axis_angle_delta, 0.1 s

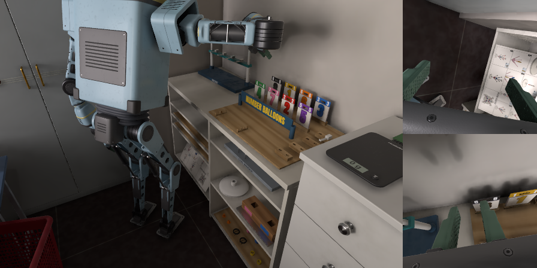R 446 -495 1029, 60 -37 -71, -53 -85 -1, 30. L 132 298 441, 55 -22 -80, 66 -48 58, 110. Base. Camera -882 -819 1435, 74 39 -55, 45 -89 -3

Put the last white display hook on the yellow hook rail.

right position: -2.9 -3.8 -1.8; rotation: 0.75 0.66 0.10 0.2
left position: 0.0 0.0 0.0; rotation: 0.08 0.99 0.12 0.1
base: 0.0 0.0 0.0
